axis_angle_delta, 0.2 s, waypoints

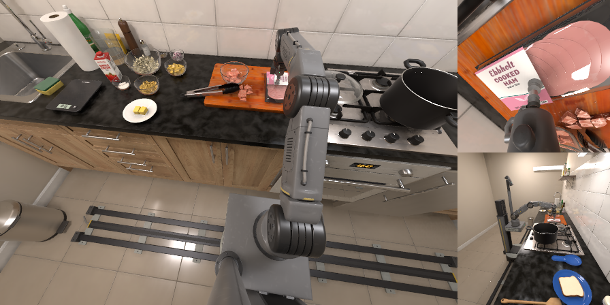R 710 17 47, 13 -10 -99, -97 20 -15, 0. Base. Camera 6 161 534, 50 7 -86, 14 -99 0

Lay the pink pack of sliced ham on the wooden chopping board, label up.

position: 0.0 0.0 -0.3; rotation: -0.69 -0.65 0.31 0.1
